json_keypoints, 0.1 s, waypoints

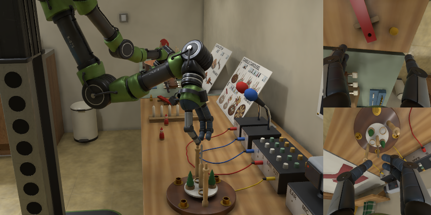R 516 -487 202, 20 -18 -96, 65 76 -1, 21, tips 0 -19 145, 12 18 146, -12 19 147. L 442 593 51, 0 0 -100, -100 0 0, 126, tips 0 75 145, 12 -74 147, -12 -74 147. Base. Camera 355 -1336 576, 6 95 -31, 100 -7 -2
{"right": {"points": [493.0, -465.5, 317.5, 503.1, -502.0, 201.8, 529.8, -471.1, 201.6], "thumb": [0.0, -19.4, 145.2], "index": [11.5, 18.3, 146.4], "middle": [-11.5, 18.7, 146.7]}, "left": {"points": [442.3, 593.2, 170.7, 369.0, 593.0, 50.8, 515.1, 593.0, 50.5], "thumb": [0.0, 75.2, 145.4], "index": [11.5, -74.1, 146.5], "middle": [-11.5, -74.1, 146.5]}, "base": [0.0, 0.0, 0.000]}

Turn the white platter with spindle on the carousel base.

{"right": {"points": [492.9, -465.6, 298.0, 503.4, -502.0, 182.3, 530.0, -470.8, 182.2], "thumb": [0.0, -19.2, 145.3], "index": [11.5, 17.7, 145.9], "middle": [-11.5, 18.6, 146.8]}, "left": {"points": [442.2, 593.5, 170.5, 369.0, 593.4, 50.5, 515.1, 593.4, 50.4]}, "base": [0.1, 0.2, 0.001]}
